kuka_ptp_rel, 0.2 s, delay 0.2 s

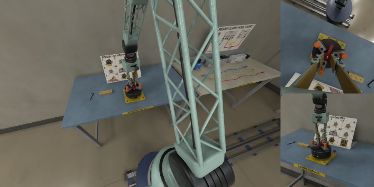R joints -8 33 115 -1 32 -8, 708 88 156, 1 0 -100, -28 96 -1, 29. Torso joints 167. Camera 56 190 745, 65 -17 -74, -26 -97 0

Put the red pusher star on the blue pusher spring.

GRIP(42.0)
